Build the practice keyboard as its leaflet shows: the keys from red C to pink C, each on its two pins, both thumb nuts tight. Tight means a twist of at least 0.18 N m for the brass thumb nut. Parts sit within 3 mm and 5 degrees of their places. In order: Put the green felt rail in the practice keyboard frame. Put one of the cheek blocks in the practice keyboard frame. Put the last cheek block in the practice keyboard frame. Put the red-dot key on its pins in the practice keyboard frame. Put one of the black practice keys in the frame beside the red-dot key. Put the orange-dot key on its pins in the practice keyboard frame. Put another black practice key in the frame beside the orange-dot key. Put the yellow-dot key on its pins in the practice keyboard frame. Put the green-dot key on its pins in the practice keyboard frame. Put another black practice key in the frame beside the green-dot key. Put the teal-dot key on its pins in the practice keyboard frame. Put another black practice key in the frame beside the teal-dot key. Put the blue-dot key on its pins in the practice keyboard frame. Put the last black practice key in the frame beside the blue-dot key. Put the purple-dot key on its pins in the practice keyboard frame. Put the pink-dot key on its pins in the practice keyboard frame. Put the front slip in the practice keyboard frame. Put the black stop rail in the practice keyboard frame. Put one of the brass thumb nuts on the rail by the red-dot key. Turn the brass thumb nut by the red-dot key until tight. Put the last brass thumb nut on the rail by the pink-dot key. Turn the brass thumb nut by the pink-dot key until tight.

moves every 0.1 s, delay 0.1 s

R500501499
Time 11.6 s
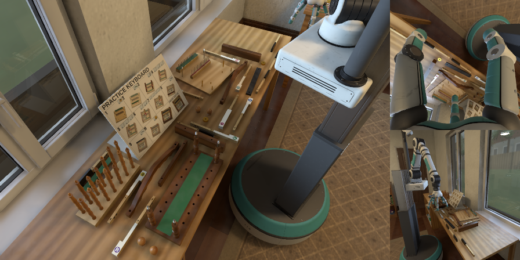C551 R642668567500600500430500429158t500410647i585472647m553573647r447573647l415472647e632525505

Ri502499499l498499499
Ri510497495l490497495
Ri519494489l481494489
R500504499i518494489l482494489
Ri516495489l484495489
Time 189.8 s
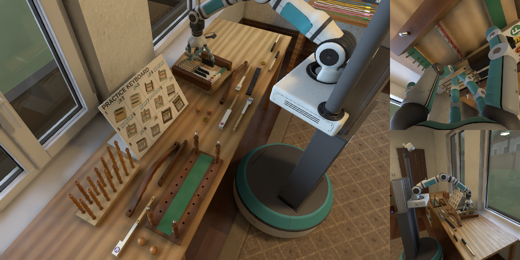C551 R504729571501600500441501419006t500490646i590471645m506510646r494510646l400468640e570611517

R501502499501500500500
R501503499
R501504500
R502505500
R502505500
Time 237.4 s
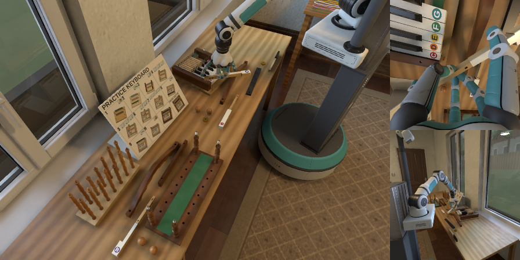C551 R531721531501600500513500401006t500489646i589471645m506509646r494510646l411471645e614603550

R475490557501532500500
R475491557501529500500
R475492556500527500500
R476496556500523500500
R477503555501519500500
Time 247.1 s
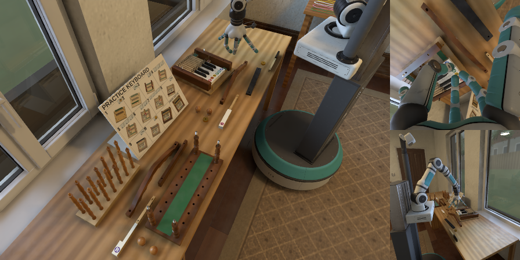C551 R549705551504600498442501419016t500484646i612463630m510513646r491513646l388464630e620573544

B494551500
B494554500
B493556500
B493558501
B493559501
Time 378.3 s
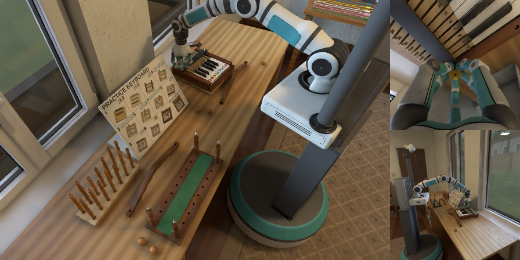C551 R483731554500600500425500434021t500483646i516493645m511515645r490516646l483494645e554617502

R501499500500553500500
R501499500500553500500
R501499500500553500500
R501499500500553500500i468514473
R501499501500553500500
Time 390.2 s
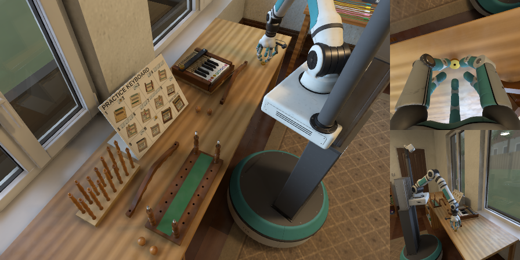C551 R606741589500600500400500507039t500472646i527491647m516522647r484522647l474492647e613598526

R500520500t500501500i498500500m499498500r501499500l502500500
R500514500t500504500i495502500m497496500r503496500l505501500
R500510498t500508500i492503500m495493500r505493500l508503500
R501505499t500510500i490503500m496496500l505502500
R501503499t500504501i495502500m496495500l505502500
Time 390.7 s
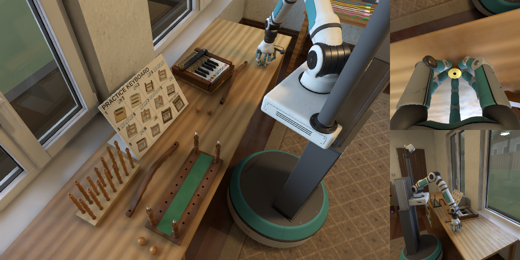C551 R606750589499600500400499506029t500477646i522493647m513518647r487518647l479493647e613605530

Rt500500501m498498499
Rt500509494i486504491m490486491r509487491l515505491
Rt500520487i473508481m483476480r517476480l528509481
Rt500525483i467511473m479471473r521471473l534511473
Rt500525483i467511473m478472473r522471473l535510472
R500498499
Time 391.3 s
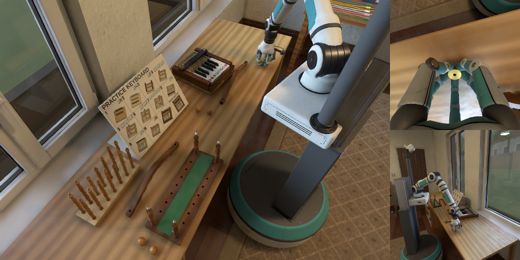C551 R606750589499600500400499506021t500482645i517494645m512514645r489515646l481495646e613605530

R500490499r522471473
R497481500500499500500
R481476501500493500500
R463476502500486499500
R448479504500475499500
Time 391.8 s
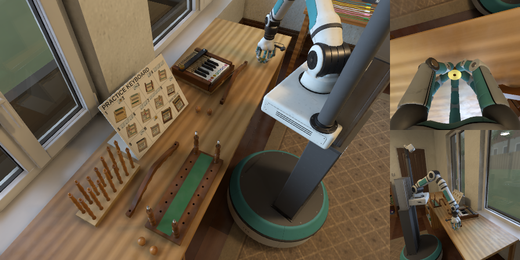C551 R601742589499600500400499499020t500482645i516494645m512514645r489515646l482495646e609600526

R440483505500465500500
R436484505500458501500i468512475m477474474l535508473
R437485505500454500500
R439486505500452500500
R441487505500451501500
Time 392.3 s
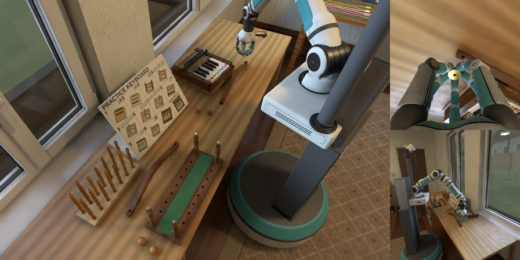C551 R568733593501600500426501433020t500482645i516495645m511514645r488515646l482495646e593601523

R442487505500451501500
R441486505500451501500
R438486505500454501500
R438487504500458500500
R443491504501467500500i469510475r523471472l536509472
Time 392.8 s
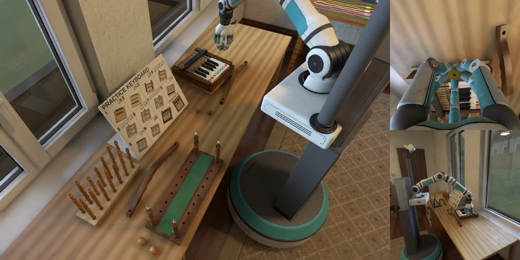C551 R535725596500600500505500400020t500482645i516495645m511514645r488515646l482495646e578612521

R451495504501477501500
R466502503500487501500
R480507502500494501500
R492506501
R498502500
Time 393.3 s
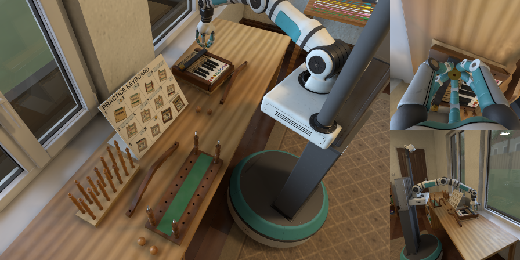C551 R515725597500600500536500407020t500482645i516495645m511514645r488515646l482495646e571624521

hold
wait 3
R502500500
Ri469510476m477474474r523472472
hold
R501500500
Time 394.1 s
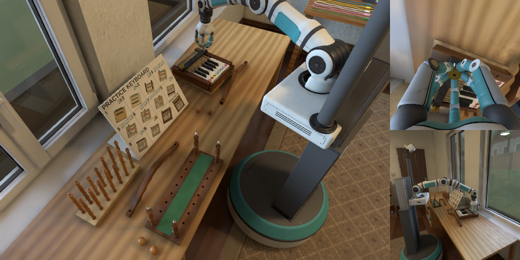C551 R515725598500600500536500407020t500482645i516495645m511514645r488515646l482495646e571624521

hold
hold
R501504501
R502508502
R502507501
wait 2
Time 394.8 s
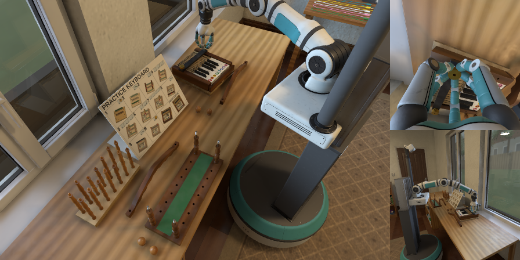C551 R515727598500600500536500407020t500482645i516495645m511514645r488515646l482495646e571626522

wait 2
Rt499524483m476475474r524472472l536508471
R500501500
R500502500
R501504500
R501504500
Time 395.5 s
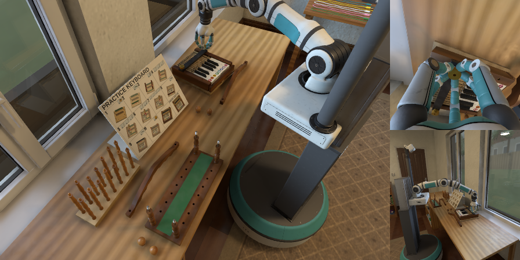C551 R515728598500600500536500407020t500482645i516495645m510515645r488515646l482495646e571627522

R501500499
Rt499524484i469509477
hold
R501500500
hold
hold
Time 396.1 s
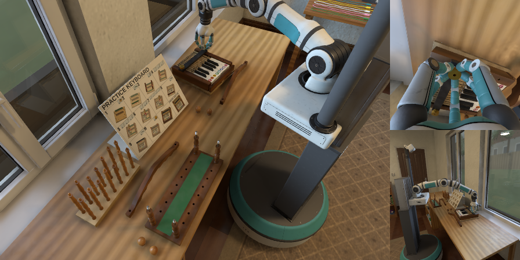C551 R515728598500600500536500407021t500482645i516495645m510515645r489515646l482495646e571627522

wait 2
R501501499
R500501499
R499501500
hold
R500502502500500500500
R502502502
R503501501
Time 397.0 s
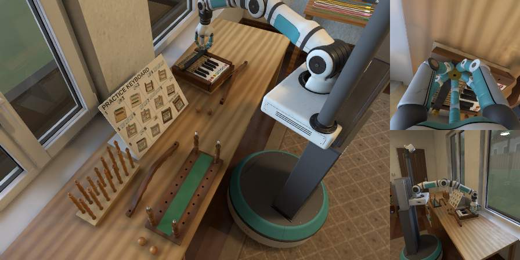C551 R515728599500600500536500407021t500482645i516495645m510515645r489515646l482495646e571628522

R503501499
R502501498
R501501498
R498500498
R498500500
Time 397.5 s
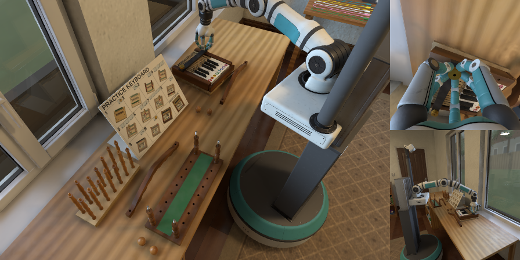C551 R515728598500600500536500407021t500482645i516495645m510515645r489515646l482495646e571627522

R498501502t499524484i469508478r524471471l536509471
R499501502
R501501501
hold
R501501500
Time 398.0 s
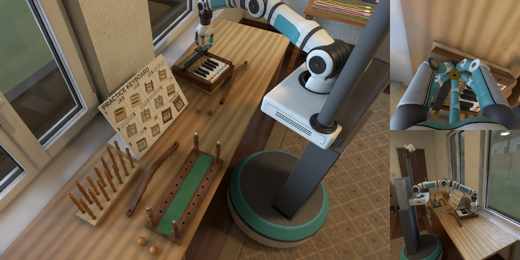C551 R515728598500600500536500407021t500482645i516495645m511515645r489515646l482495646e571628522

hold
hold
hold
R501503500500501500500
R501505500
R501506500t499524484i470509478l537508470
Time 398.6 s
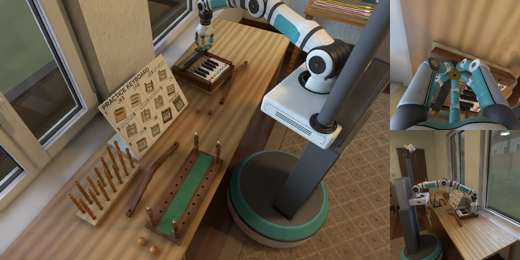C551 R515729598500600500535500406021t500482645i516495645m511515645r489515646l482495646e571628522

R501505500t499524484
R501500500t499524484
Rt499524484
Rt499524484
Rt499524484
Rt499524484
Rt499524484
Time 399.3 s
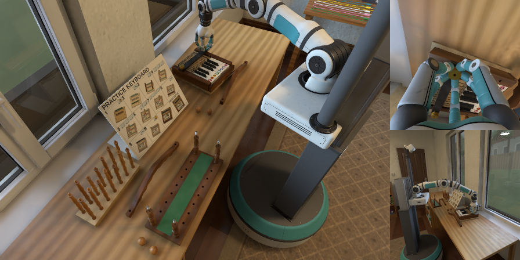C551 R515730598500600500535500406021t500482645i517495645m511515645r489515646l482495646e571629522

Rt499524484
R500500501500509500500t499524484
R500500501500523500500t499524484
R501500501501537500500t499524484m475475474
R501500501501548500500t499524484
R500500501501553500500t499524484r524471471
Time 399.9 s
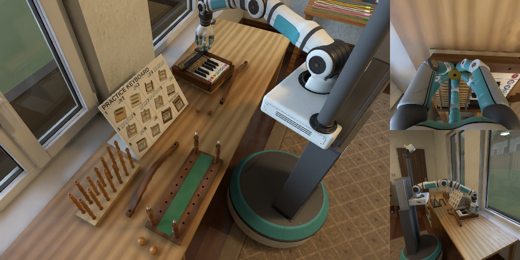C551 R515730598501600500486500401021t500482645i517495645m511515646r489516646l482495645e571629522

R500500501501554501500t499524484
R500500500501554501500t499524484
R500500501500554500500t499524484r524470470
R500500501500554500500t499524484i470510478
R500500501500555500500t499524484
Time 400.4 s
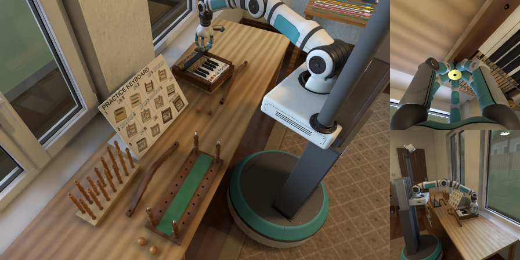C551 R515730598500600500409500458021t500482645i517495646m511514646r490515645l482495645e571628522

R501500501500555500500t499524484
R501500501500554500500t499524483
R501500501500554500500t499524483
R501500501500554500500t499524483
R501500501501554500500t499524483m474476474r523471470l537507470
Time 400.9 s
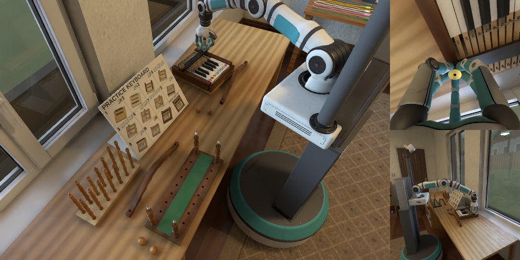C551 R515730598500600499416500554020t500482645i517494646m511514646r490515645l482495645e570629522

R501500501501554500500t499524483
R501500501500555501500t499524483
R501500501500555501500t499524483
R502500501500554500500t499525484r523471471l536508471
R501500500500554500500t499525483i470511477m478474475
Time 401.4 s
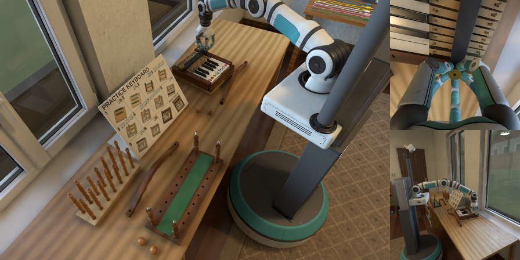C551 R515730598499600500500500600020t500481645i517494646m504518645r490515645l482494645e571628522

R501500500500554500500t499525483i469512476m486472477r522472472l536509471
R501500500500554500500t498525483m487471478
R501500501500554500500t498525483m488471477l535510471
R501500501500554501500t498525483m488470477r522472472
R501500500500554501500t498525483
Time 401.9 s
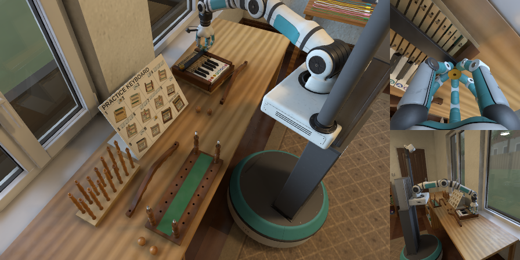C551 R515730598499600500584501554020t500481645i517494646m504517645r490515645l482495645e571629522

R501500500500553500500t498525483m489470477
R501500501500553500500t498525483m489469477
R501500501500554500500t498525483r521471473
R501500501500552500500t499517490i478509486m490480487r515479484l525506483
R500500501500544500500t500504498i494502497m498495497r504495497l507501497
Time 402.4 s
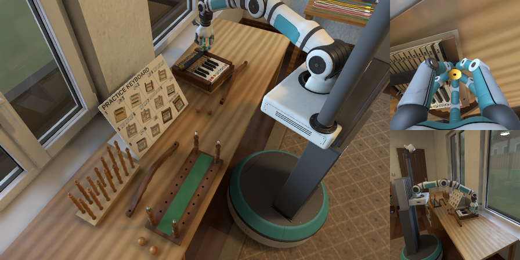C551 R515730598500600500595500468020t500481645i517494646m505517645r490515645l482495645e571628522

R500500501500530500500t500499500i501500500m499500500r499500500l500499500
R501500500500502500500m500500499
R501501500501475500500t500499499m500499499r500499499l500499499
R501501500501458500500t500499500i501500500m501499499r501500499l500500499
R501501500500450500500t500497500i502499500m503501500r500502499l498500499
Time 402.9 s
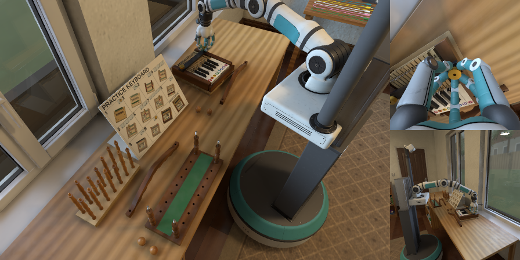C551 R515730598500600501595500467026t500479645i519494646m505520645r487517646l480494646e570628522

R501500500500447500500i503499500
R501500500500447500500i502499500
R501500499500448500500t500501500
R501501499500448500500
R501501499500447500500
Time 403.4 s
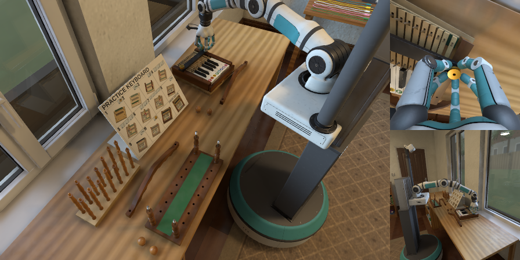C551 R515730598500600500580500561029t500477645i521493646m508520645r487519645l478494645e571628522

R501501499500447500500
R501500499500448500500t500499500i501500500m502501500l499499500
R501500500500448500500i502499500r499501501
R501500500500447500500m503501501l499499501
R501500500500447500500t500499501m503500501
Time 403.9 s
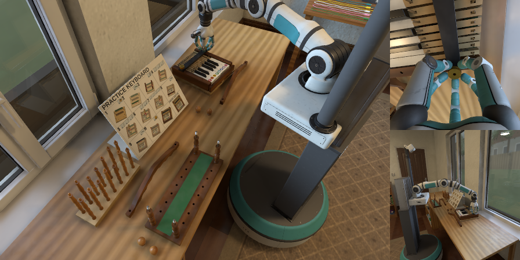C551 R515730598499600500503500600030t500477645i522492646m510521645r487519646l477493645e571628522

R501500499500448500500t500498501i501500500m504500501r499501501l499499501
R501501499500448500500r499501501
R501500499500447500500i501500500m503500500
R501500500500447500500m502500500r499501500
R501500500500448500500
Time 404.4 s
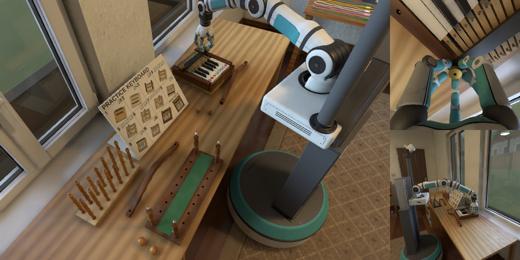C551 R515730598500600500413500550034t500475646i524492646m514521646r486520647l476492646e571629522

R501501499501448500500
R501500499501447500500
R501500499500447500500
R501500500500448500500
R501501500500448500500
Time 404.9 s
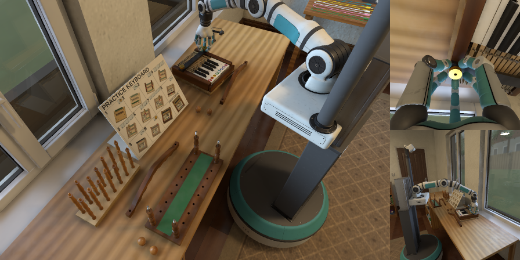C551 R515730598500600500407500465035t500475646i524492646m515521646r485521647l476492646e571628522

R501500500500447500500
R501500499500447500500
R501500499501448500500
R501501499501448500500
R501501500500448500500t500501500i499501500m500499500r500499500l501500500
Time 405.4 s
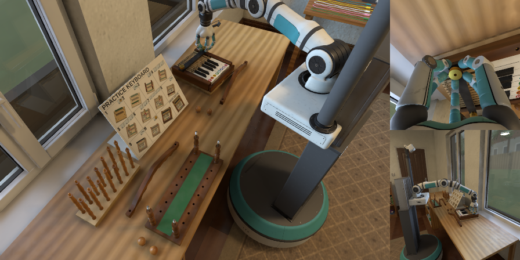C551 R515730598500600500487500401035t500475646i524492646m515521646r485521647l476492646e571628522

R501500500500454500500t500505500i496502500m498496500r503496500l504501500
R501500500500464500500
R501500499500479500500t500505500i496501500m497496500r503496500l504502500
R501501499500492500500t500505500i495501500m497496500r500499500l504502500
Ri495501500m497496500l504502500
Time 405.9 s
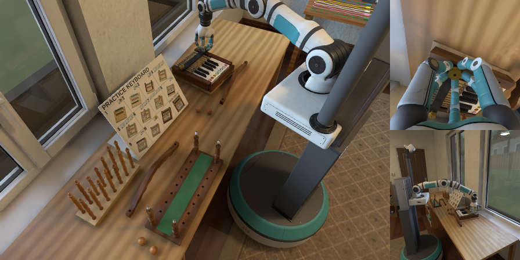C551 R515730598500600500541500409026t500480647i520493647m513517647r487518647l480493647e571629522

Rt500508496i489504494m493490494r509489493l512504494
R501501499500502501500t500516490i479507486m486481485r516479484l522507485
R501501499500513501500l522507485
R501500500500526500500t500514491i481506488m487484487r514482487l520507487
R501499499500539500500t500516490i478507485m485482485r515480485l522508485
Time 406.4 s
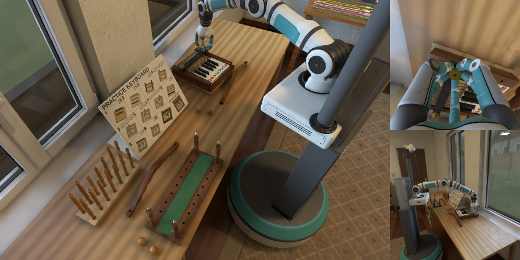C551 R515730598500600500522500403022t500482646i517494646m512515646r488516646l482494646e571629522

R501499499500548500500t500519488i475508482m482478481r518476481l526509482
R500500499500552500500t500523485i470510477m479475476r520473476l530510477
R500499499500553500500t500525483i468510474m478473473r522471473l533510473
R500499499500553500500
R500499499500552500500m477473473
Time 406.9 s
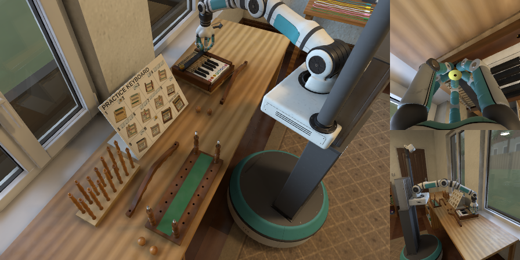C551 R515730598500600500434500425021t500482645i517495645m512514645r488515645l483494645e570628522

R500499499500552501500r522472474l532510474
R501499499500553501500
R501499499500553500500
R500499500500553500500
R500499500500552501500
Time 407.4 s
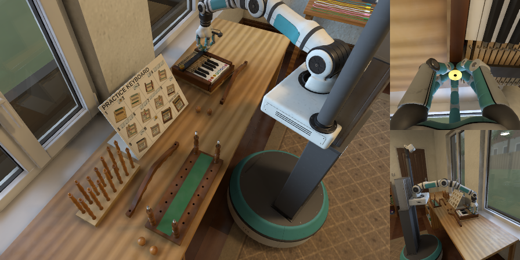C551 R515730598500600500400500503021t500482645i517495645m512514645r488515645l483494645e571628522

R500499500500552501500
R500499500500553500500
R500499500500553500500
R500499500500553501500
R501499500500553501500
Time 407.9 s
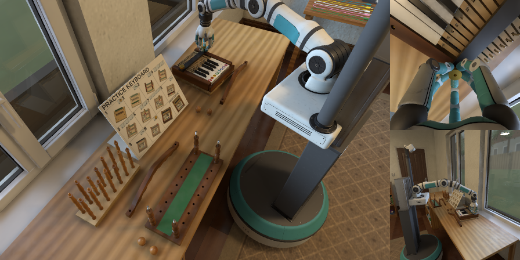C551 R515730598500600500456500590021t500482645i517495645m512514645r488515645l483494645e571628522

R501499500500552500500
R501499501500552500500
R501499500500553500500i467509474m476474473r523473475
R501499500500553500500
R501499500500553500500
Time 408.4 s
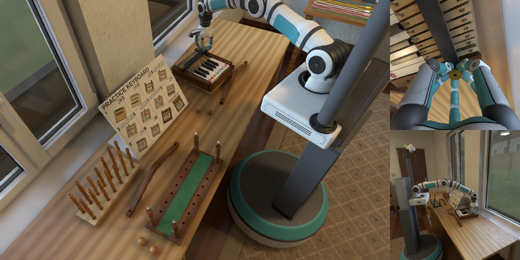C551 R515730598500600500550500587021t500482645i517495645m512515645r488515646l483494645e570629522

R501499500500553500500
R501499500500553500500
R501499500500552500500
R502499500500552501500
R502499500501553501500t500525483r524474474
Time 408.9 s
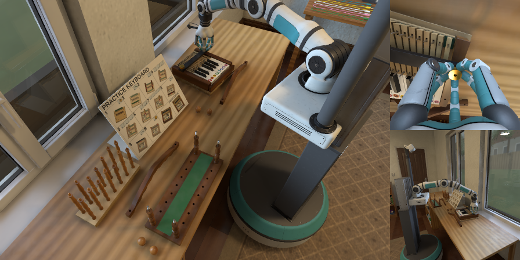C551 R515730598499600500600501507021t500482645i517495645m512515645r488515646l483494645e571629522

R502499500500553500500t500524484i468509476m478474475r522474476l531510476
R501499499500547500500t500512493i483505490m488487490r512487490l516506490
R501499499500539500500t500499500i499500500m499500500r500499500l501500500
R501500499500517500500i501500500m500501500r499500500l499500500
R501500499500488500500
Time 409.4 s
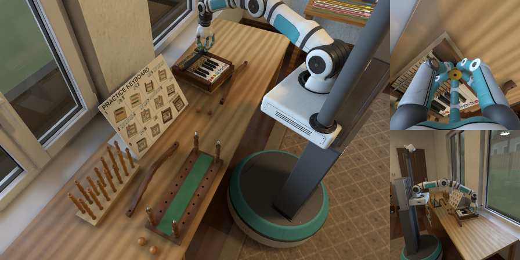C551 R515730598500600501579501439025t500480646i519494646m513516646r487516647l481494646e571628522

R501500499500466500500t500500499i500500499m500500499r500500499l500500499
R501501499500453500500t500499499i500500499m500501499r500501499l500500499
R501501500500447500500t500497499i502499499m502502499r499503499l497499499
R501500500500446500500t500497500i503499500m502502500r499503500
R501500499500447500500
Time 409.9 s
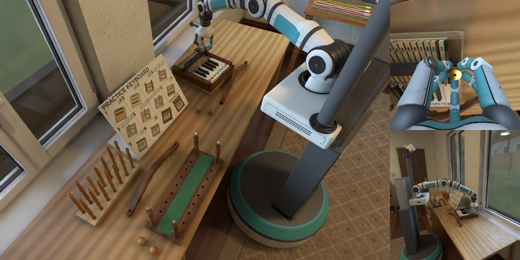C551 R515730598499600500598500517030t500478645i521494645m514518645r485518646l479492645e570629522

R501501499500447500500t500498501l499500501
R501501499500446500500i502499501m500501501l498500501
R501500500500446500500t500498501m500502501r500501501
R501500500500446500500
R501501499500446500500
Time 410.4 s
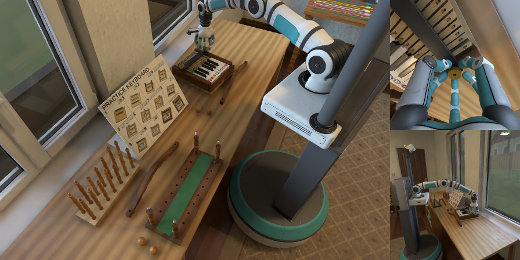C551 R515730598499600500548500588033t500475646i523493646m515520646r485520646l477492646e570629522

R501501499500446500500r500501500l499500501
R501500500500447500500
R501500500500447500500
R501500499500446500500
R501500499500446500500
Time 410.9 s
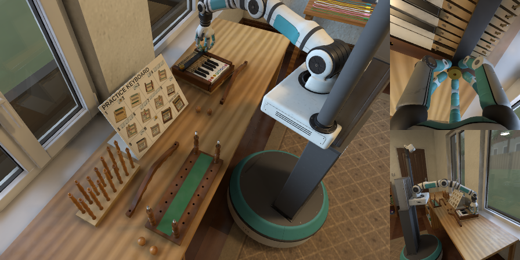C551 R515730598500600500443500582034t500475647i524492647m514520647r485521647l475492647e570629522

R501500499500447501500
R501500500500447501500
R501500500501446500500
R501500499501446500500
R501500499500446500500
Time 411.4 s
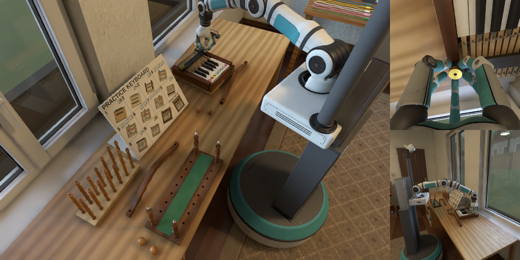C551 R515730598500600500400500506034t500475647i524492647m514520647r485521647l475492647e571628522

R501500500500446500500
R501501500501447500500
R501501499501447500500
R501500499500446500500
R501500499500446500500
